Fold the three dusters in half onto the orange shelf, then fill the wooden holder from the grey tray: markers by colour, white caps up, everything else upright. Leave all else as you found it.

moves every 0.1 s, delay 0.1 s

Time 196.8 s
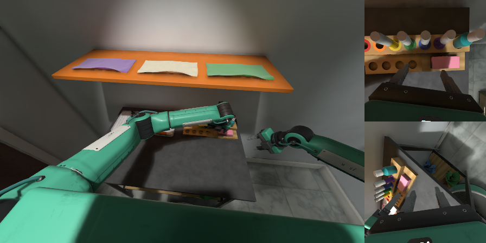C549 R591648337468587538555550433050e656578239 L543651364509596526593501463082e447601330 E506549

L451499499495518502494
L452500500495517502494
L453501501495517503494
L457502501495517503494
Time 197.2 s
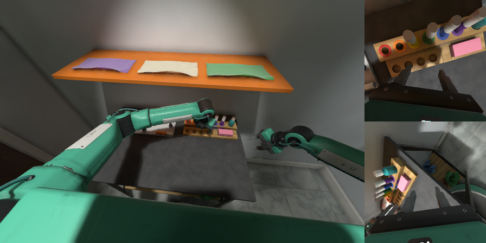C549 R591648337468587538555550433050e656578239 L524651364511598517581501441070e427599331 E506549

L462503500496516504494
L467504500497516505494
L471503500497517506494
L472504500497517506494
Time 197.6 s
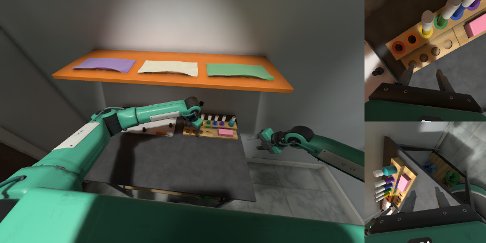C549 R591648337468587538555550433050e656578239 L510653364508599509564502423058e417597331 E506549

L472504500498516506494
L472505500498516506494
L473504500498516506494
L473504501498516506494
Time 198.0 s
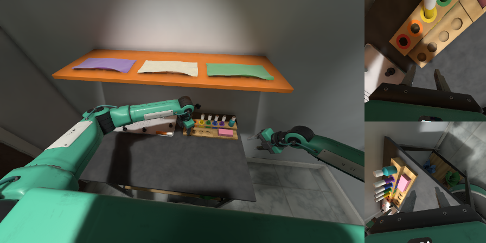C549 R591648337468587538555550433050e656578239 L499655365501600505544504410046e411594330 E506549

L474504501497516506494
L473505500497516506495
L473505500498516505494
L473505500498517505500
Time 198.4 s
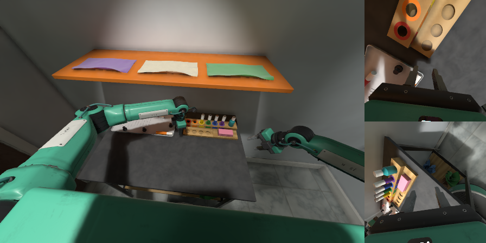C549 R591648337468587538555550433050e656578239 L488658365494600502522504402034e405592330 E506549

L473505501498517506496
L474504501498516506500
L474504501498515506500
L479504500498513505500
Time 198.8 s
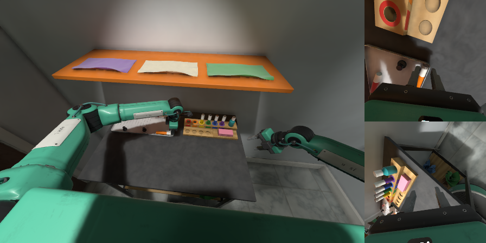C549 R591648337468587538555550433050e656578239 L477660366486599502498502400030e400589329 E506549

L484503500498510503500
L491501500499505502500
L496500499500501501503
L500500499500500500500
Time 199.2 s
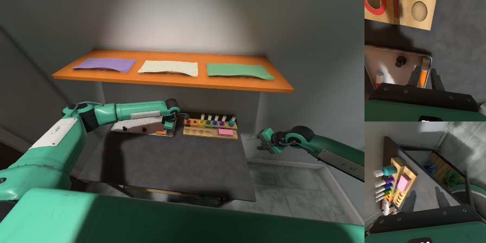C549 R591648337468587538555550433050e656578239 L473661366483598502489500401033e399588329 E506549

L500500499500500500495
hold
L499499499
hold
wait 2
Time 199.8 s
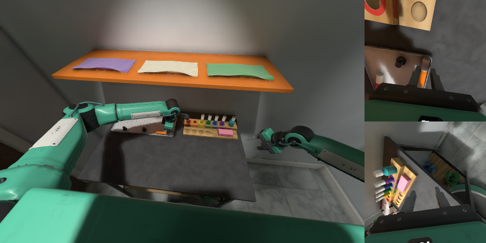C549 R591648337468587538555550433050e656578239 L473661366483598502489500401028e399588329 E506549

L499501500
L498502500
L498504500
L499504500
L499505500
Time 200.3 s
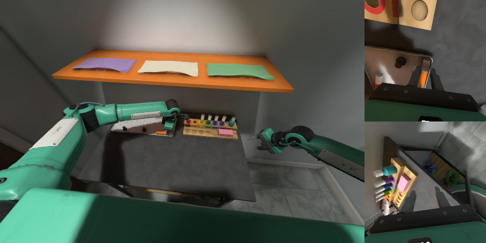C549 R591648337468587538555550433050e656578239 L473663366483598501489500401028e399589328 E506549

L499504501
L499504501501500499500
L499504500
L498503500
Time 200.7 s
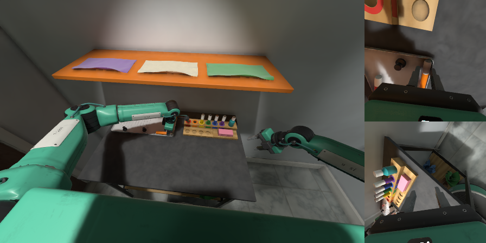C549 R591648337468587538555550433050e656578239 L473665367483599502489500401028e399590328 E506549

L499502500
hold
hold
hold
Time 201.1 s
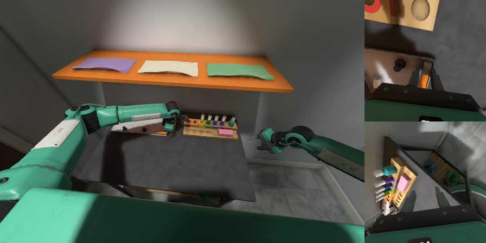C549 R591648337468587538555550433050e656578239 L473665367483599502489500401028e399590328 E506549

hold
L499499500500500501500
L499499501
L499499502
L499499503
L500499503
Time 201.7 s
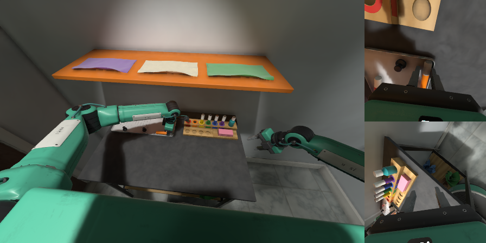C549 R591648337468587538555550433050e656578239 L473665368482598502489500401028e400590328 E506549

L500499503
L500499503
L500499503
L500501502
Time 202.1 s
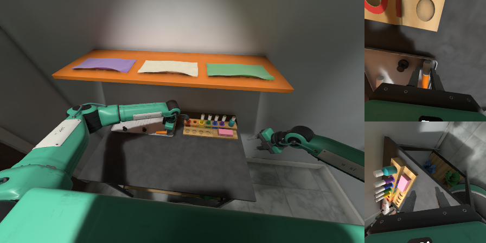C549 R591648337468587538555550433050e656578239 L473665369482598502489500401028e401590329 E506549

L500502501
L500503500
L500502500
L499502500
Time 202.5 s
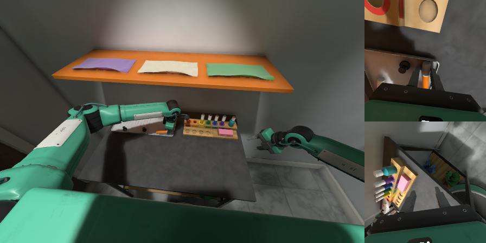C549 R591648337468587538555550433050e656578239 L474666370482598502489500401028e402591329 E506549

hold
hold
hold
L499499500500500500493
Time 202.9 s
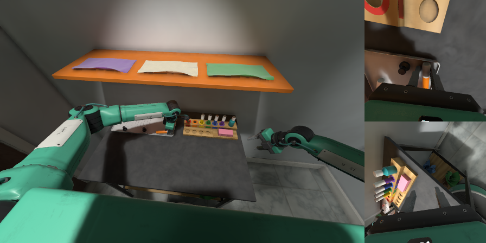C549 R591648337468587538555550433050e656578239 L474667370482598502489500401028e402591329 E506549

hold
L499499499500500500493
hold
hold
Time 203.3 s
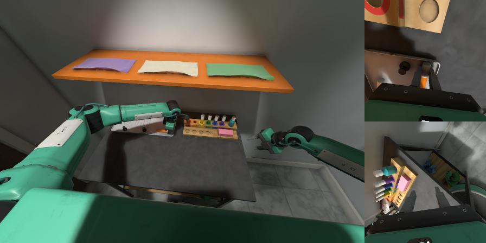C549 R591648337468587538555550433050e656578239 L474667370482598502489500401019e402591329 E506549

hold
L499499499500500500493
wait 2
L500495499
L500489499
L499483499
L499480500
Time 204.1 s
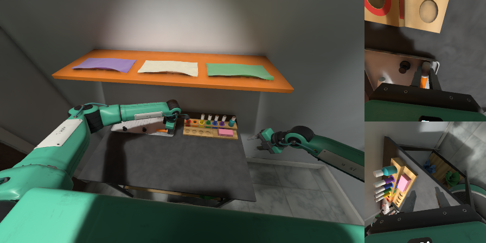C549 R591648337468587538555550433050e656578239 L474664370482598502489500401019e401589329 E506549

L501479501499500497500
L504480502499500494500
L508483502499500490500
L511486502499499486500
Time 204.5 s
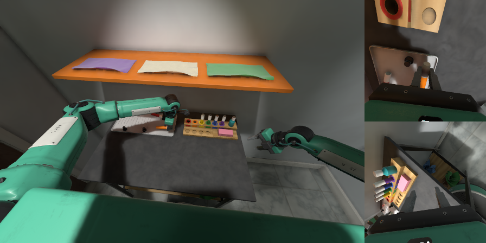C549 R591648337468587538555550433050e656578239 L475656371488599501489500401019e399586329 E506549

L513487503499499483500
L514487504498499482500
L514487504498499482500
L514488504499499483500
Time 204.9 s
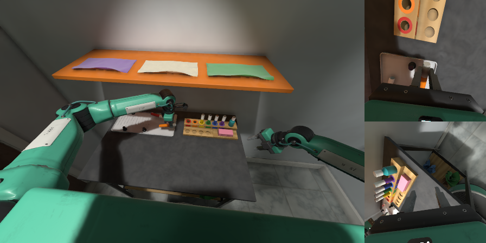C549 R591648337468587538555550433050e656578239 L481651373511599499490500400019e394588326 E506549

L514487504499499483500
L515487504498499483500
L515487504498499482500
L515488505499499482500
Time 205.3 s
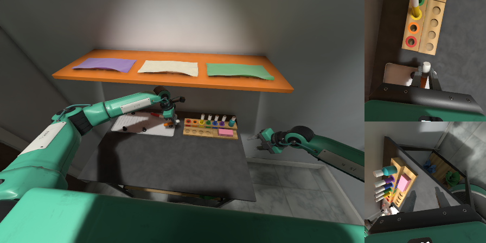C549 R591648337468587538555550433050e656578239 L488646375535594497492500400019e391592324 E506549

L514488504499499483500
L513488504499499483500
L513489504498499483500
L514490505498499482500
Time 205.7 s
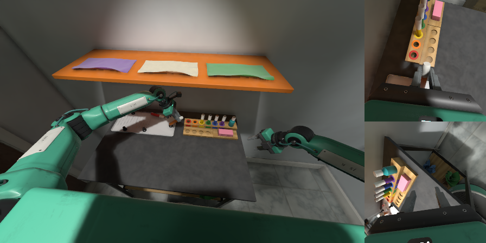C549 R591648337468587538555550433050e656578239 L494641377557582496493500400019e389597321 E506549

L516490505499499482500
L516490505500498483500
L516491506500498483500
L515491506500499483500
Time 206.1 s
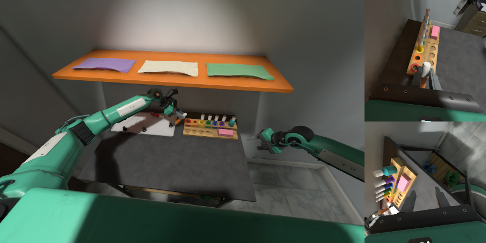C549 R591648337468587538555550433050e656578239 L500637380575566496495500400019e391604318 E506549

L515493506499499482500
L516493505499499482500
L515494506499499483500
L515494506500499483500
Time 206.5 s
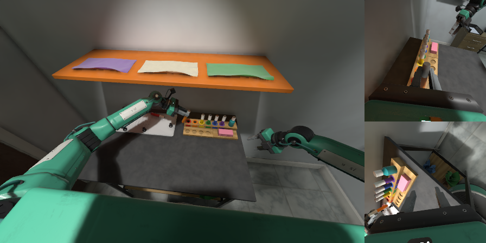C549 R591648337468587538555550433050e656578239 L507635382589545496496500400019e396613315 E506549

L515494506500498483500
L514495505499498483500
L513498503499499487500
L512502502500499491500
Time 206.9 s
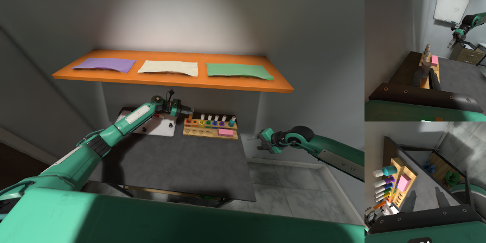C549 R591648337468587538555550433050e656578239 L513633385597523498498499400019e405622311 E506549

L510505501
L508507499500500499500
L506506499
L505505499
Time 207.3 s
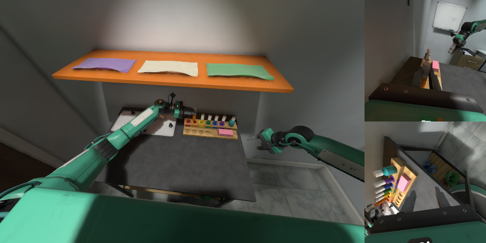C549 R591648337468587538555550433050e656578239 L518636386598518498498499400019e409624311 E506549

hold
hold
L499499499
hold
hold
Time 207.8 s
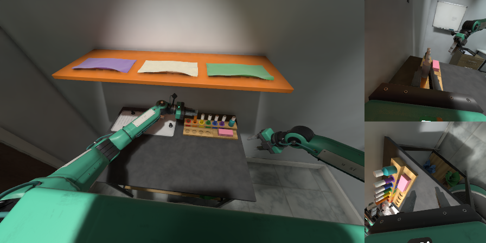C549 R591648337468587538555550433050e656578239 L519637386598518498498500400019e410625311 E506549

L500501499
L500503500
L500505499
L500505499
L499505499
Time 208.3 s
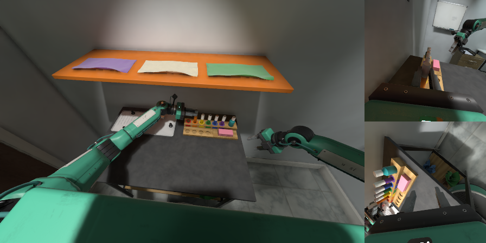C549 R591648337468587538555550433050e656578239 L519639386598518498498500400019e411625311 E506549

L499506499
L499507499
L499505500
L499505499
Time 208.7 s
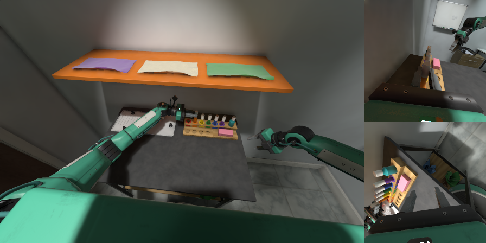C549 R591648337468587538555550433050e656578239 L519641386598518498498500400019e412626310 E506549

L499504498
L499504498
L499504499
L499505499
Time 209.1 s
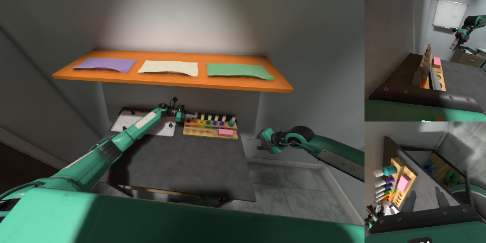C549 R591648337468587538555550433050e656578239 L519644386598518498498500400019e412627310 E506549

L499505499
L499505499
L499505499
L499504499
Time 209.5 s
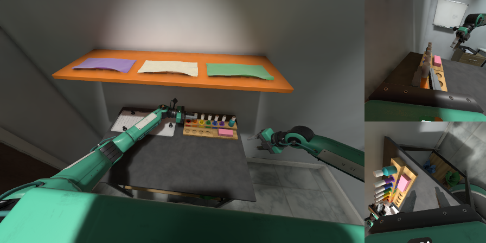C549 R591648337468587538555550433050e656578239 L519646386598518498498500400019e413627310 E506549

L499499499
hold
hold
hold
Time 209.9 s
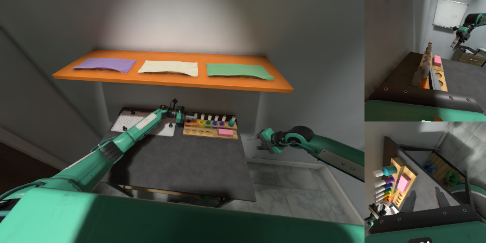C549 R591648337468587538555550433050e656578239 L519646386598518498498499400019e413627310 E506549

hold
hold
L499499499500500500514
hold
hold
